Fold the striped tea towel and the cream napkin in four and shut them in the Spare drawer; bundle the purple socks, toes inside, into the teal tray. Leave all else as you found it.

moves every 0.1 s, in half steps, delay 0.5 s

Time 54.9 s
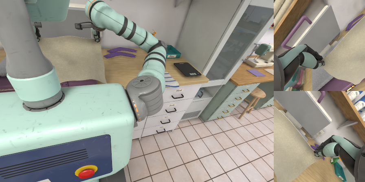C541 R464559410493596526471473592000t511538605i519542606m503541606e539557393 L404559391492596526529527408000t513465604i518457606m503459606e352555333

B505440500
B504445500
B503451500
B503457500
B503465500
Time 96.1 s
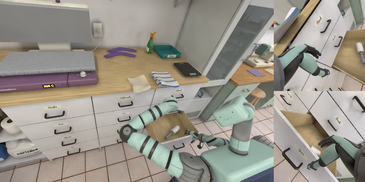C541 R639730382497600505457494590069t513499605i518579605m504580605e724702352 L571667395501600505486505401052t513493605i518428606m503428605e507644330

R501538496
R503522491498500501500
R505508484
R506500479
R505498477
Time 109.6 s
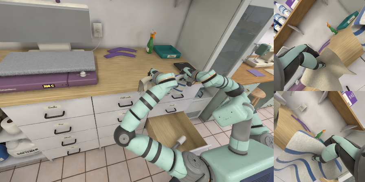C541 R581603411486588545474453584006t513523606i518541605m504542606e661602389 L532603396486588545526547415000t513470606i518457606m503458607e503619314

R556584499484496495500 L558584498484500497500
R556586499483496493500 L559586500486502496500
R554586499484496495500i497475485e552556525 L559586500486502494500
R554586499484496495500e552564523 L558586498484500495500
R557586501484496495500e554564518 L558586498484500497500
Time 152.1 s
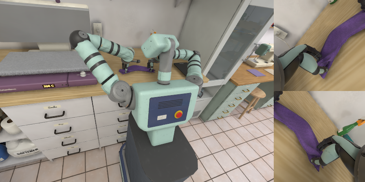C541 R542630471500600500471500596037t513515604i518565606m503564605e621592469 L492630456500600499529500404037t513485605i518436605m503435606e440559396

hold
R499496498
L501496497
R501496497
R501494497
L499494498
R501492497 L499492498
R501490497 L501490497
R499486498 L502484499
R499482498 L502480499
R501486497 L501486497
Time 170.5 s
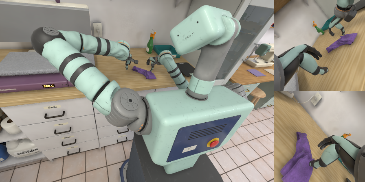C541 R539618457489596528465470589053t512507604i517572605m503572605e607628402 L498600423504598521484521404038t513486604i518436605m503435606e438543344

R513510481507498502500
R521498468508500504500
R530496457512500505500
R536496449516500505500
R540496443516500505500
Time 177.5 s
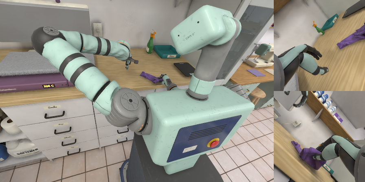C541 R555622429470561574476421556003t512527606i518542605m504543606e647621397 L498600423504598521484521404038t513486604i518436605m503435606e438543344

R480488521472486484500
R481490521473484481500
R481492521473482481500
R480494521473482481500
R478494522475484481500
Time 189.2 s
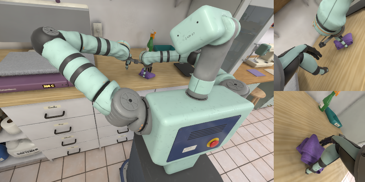C541 R535631450501600499548500588081t513489603i518589604m503589605e596573420 L498600423504598521484521404038t513486604i518436605m503435606e438543344

hold
R501500497499502503500t500509502i500492502m500496501
Rt500515501i500486501m500490500
Rt500516501i500484501m500487500
Rt500513500i500488500m500487500
R503500497t500513500i500488500m500487501
Rt500514500i500487500m500487500
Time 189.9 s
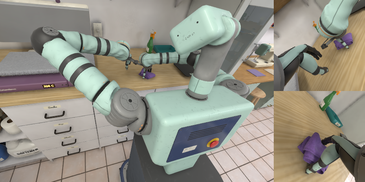C541 R535632451501600500548499588081t513490603i518589604m504590605e596574420 L498600423504598521484521404038t513486604i518436605m503435606e438543344

Rt500515500i500488500m500488500
Rt500512500i500488500m500488500
Rt500510500i500488500m500488500
Rt500508500i500494500m500488500
Rt500503500i500493500m500493500
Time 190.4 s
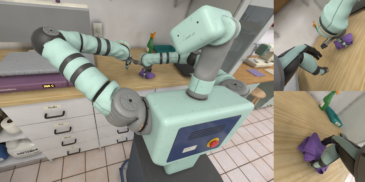C541 R535632451500600500549500587052t513509604i518570605m504576605e596574420 L498600423504598521484521404038t513486604i518436605m503435606e438543344

R501502497t500504500m500495500
R501502497498500501500t500506498i500493498m500498499
R501502496t502520493i499484495m500493498
Rt503529487i499478491m500490496
Rt503522491i499484494m500492497
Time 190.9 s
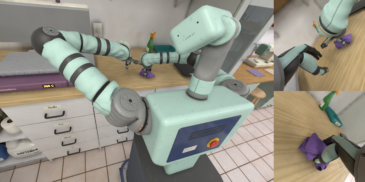C541 R535632451500600500549500587023t513522605i518559606m504557605e596574420 L498600423504598521484521404038t513486604i518436605m503435606e438543344

Rt502516493i499488495m500495498
Rt502513495i499489496
Rt501510496i500491497m500497499
Rt501507498i500493498
Rt501504499i500495499m500498500
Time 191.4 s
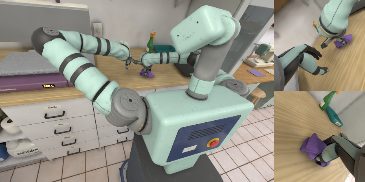C541 R535632451500600500549500587006t513532602i518550604m504552604e596574420 L498600423504598521484521404038t513486604i518436605m503435606e438543344

Rt501502500i500497499m500499500
R501498497t500501500i500498500
Rt500500501m500500501
Rt500499500i500499500
R502494499
R502482499
R502464499t500501500i500499500
R504446501
R509436503t500501500
R527438519502494499500
R546448538506486498500i500499500
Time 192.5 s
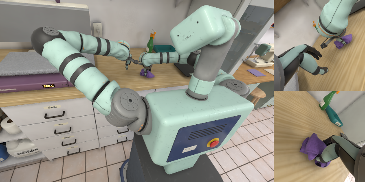C541 R535631451500600499549501587012t513527604i518551605m504552605e596573420 L498601423504598521484521404038t513486604i518436605m503435606e438543344

R561462552508480499500
R570474560508478499500
R573478565508478499500
R573478565510480499500
R573478563510480497500
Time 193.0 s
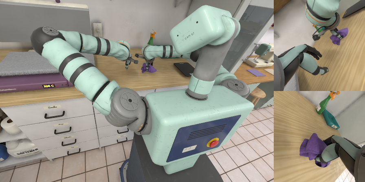C541 R538617454500600501546499589012t513527604i518551605m504552606e603565420 L497600423504598521484521404038t513486604i518436605m503435606e438543344

R573478563510478497500
R573478563510478499500
R573478563510478499500
R573478563510478499500
R573478563510478499500
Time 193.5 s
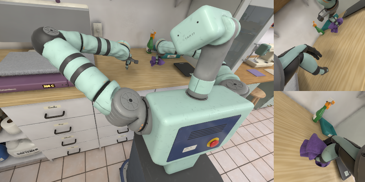C541 R557611472500600509527492596012t513527604i518551605m504552606e623569420 L498600423504598521484521404038t513486604i518436605m503435606e438543344

R573478565510478499500
R570478561510478499500
R558482551508482499500
R544484540506486500500
R524490522
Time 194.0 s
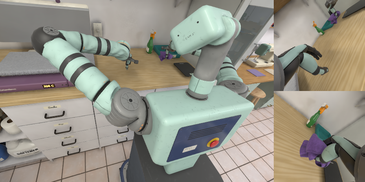C541 R576605491499599517506483598012t513527604i518551605m504552606e638571416 L498600423504598521484521404038t513486604i518436605m503435606e438543344

R508496504502498499500
hold
R499496496502500499500
R499496496
hold
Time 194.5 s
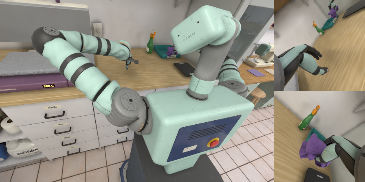C541 R592601506497597523490477597012t513527604i518551605m504552606e642572415 L498600423503598521484521404038t513486604i518436605m503435606e438543344

hold
hold
R499498496
R496498495
hold
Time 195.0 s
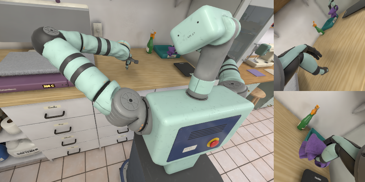C541 R592601506497597524490476597012t513527604i518551605m504552606e642572414 L498600423504598521484521404038t513486604i518436605m503435606e438543344

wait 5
B501499500
B503499500
B504498500
B505497500
B507497500
B508497500
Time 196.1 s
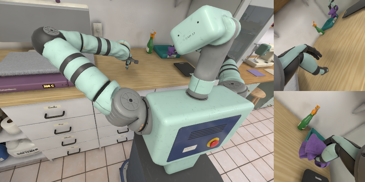C541 R592601506497597524490476597012t513527604i518551605m504552606e642572415 L498600423504598521484521404038t513486604i518436605m503435606e438543344

B508496500
B508495500
B509495500
B509496500
R501496497 B509496500
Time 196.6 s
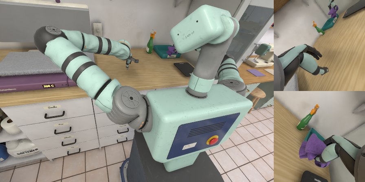C541 R592601509497597524490476597012t513527604i518551605m504552606e643572418 L498600426503598521484521404038t513486604i518436605m503435606e438543348

B509496500
B508496500
B507496500
B506497500
B505498500
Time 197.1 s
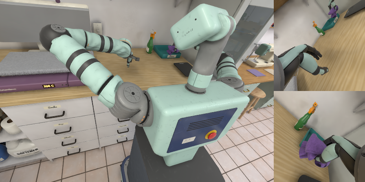C541 R593601514497597524490476597012t513527604i518551605m504552606e644572423 L499600432503598521484521404038t513486604i518436605m503435606e439543353

B503498500
B502499500
hold
hold
B502499500
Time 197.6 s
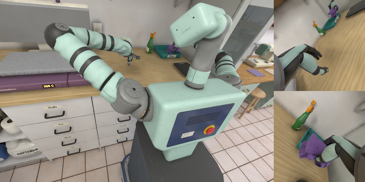C541 R594601518497597524490476597012t513527604i518551605m504552606e645572427 L500600436503598521484521404038t513486604i518436605m503435606e440543357

B504498500
B505497500
B506497500
B507497501
B508496501
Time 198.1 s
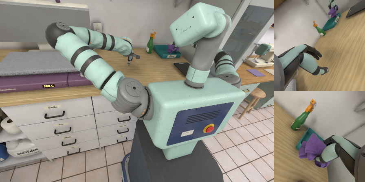C541 R594601519497597524490476597012t513527604i518551605m504552606e645572428 L500600437504598521484521404038t513486604i518436605m503435606e440543358

B509496500
B509496500
B509495500
B509495500
B509496500
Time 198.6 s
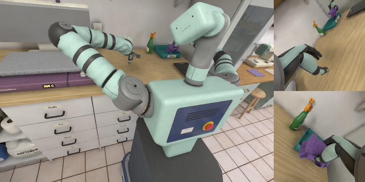C541 R595601523497597524489476597012t513527604i518551605m504552606e645572432 L501601441503598521484521404038t513486604i518436605m503435606e441543362

B508496500
B508496500
B507497500
B506497500
B504498500
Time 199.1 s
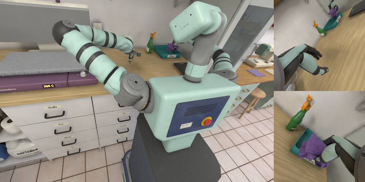C541 R596601528497597524489476597012t513527604i518551605m504552606e646572438 L502600446503598521484521404038t513486604i518436605m503435606e442543367

B503498500
hold
B503499500
B512495500
B524488500
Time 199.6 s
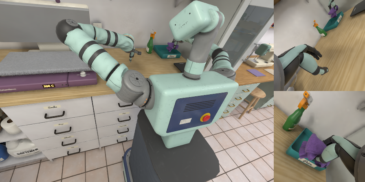C541 R596601533497597524489476597012t513527604i518551605m504552606e647572442 L502601450503598521484521404038t513486604i518436605m503435606e442543371

B532484500
B531485500
B521490500
hold
hold
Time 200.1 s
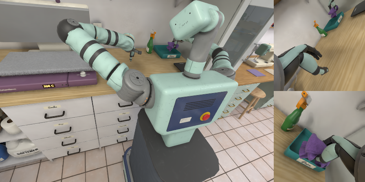C541 R597600535497597524489475596012t513527604i518551605m504552606e647572448 L502600453504598521484522404038t513486604i518436605m503435606e443543378

hold
hold
hold
hold
hold
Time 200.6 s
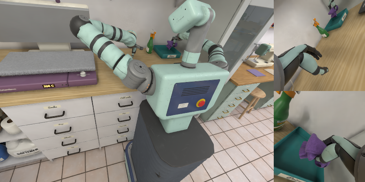C541 R599603551497597523489477597012t513527604i518551605m504552606e650572457 L505601468503598520484520403038t513486604i518436605m503435606e445542386

hold
hold
hold
hold
R496516520502500499500
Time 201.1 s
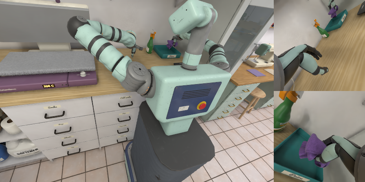C541 R599602550497597523489477597012t513527604i518551605m504552606e649572458 L505601467504598520484520403038t513486604i518436605m503435606e445543387

R492532540506500500500
R490548554509500501500
R489558556511500501500
R491560543510500499500
R495556525
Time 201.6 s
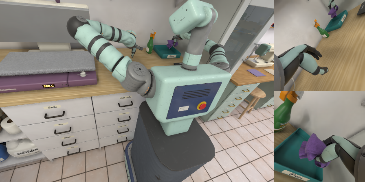C541 R599602549497597524489476596012t513527604i518551605m504552606e648573458 L505600466503598521484521404038t513486604i518436605m503435606e445543387

R499552509
R500548500
R501540497
R499530498
R499516496
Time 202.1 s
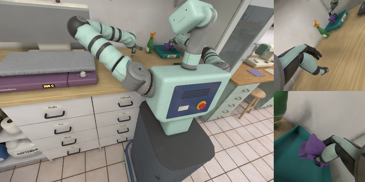C541 R596617563497595530489470595012t513527604i518551605m504552606e636582462 L505601466503598521484521404038t513486604i518436605m503435606e445543387

hold
hold
hold
hold
hold
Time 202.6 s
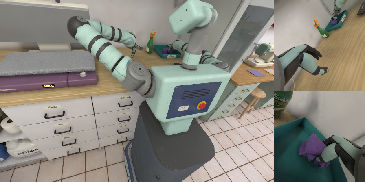C541 R596629564497595530489469595012t513527604i518551605m504552606e633587462 L505600466503598521484521404038t513486604i518436605m503435606e445543387

R501494497
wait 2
R501496496
hold
Rt500500501i499500500m500501500
Rt500493501i500507501m500507501
